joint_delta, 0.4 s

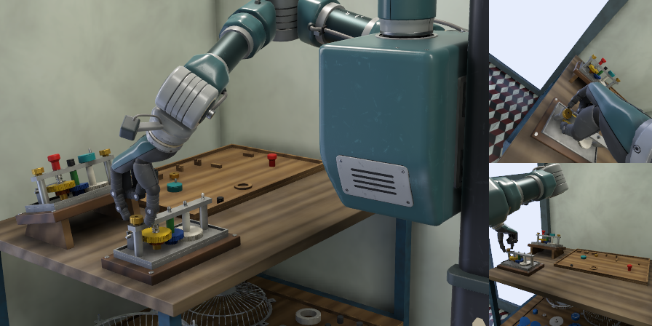R joints 105 6 -106 113 -118 82 -70, 444 138 96, 0 0 -100, 100 4 0, 21, tips 15 22 124, 16 72 125, 6 44 73, -10 41 64, -21 39 58. Torso joints 632. Camera -471 956 518, 62 -74 -27, -77 -64 -3

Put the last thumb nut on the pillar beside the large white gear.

R526510527503534510479500t500500500i500500500m500500500r500500502l500500502
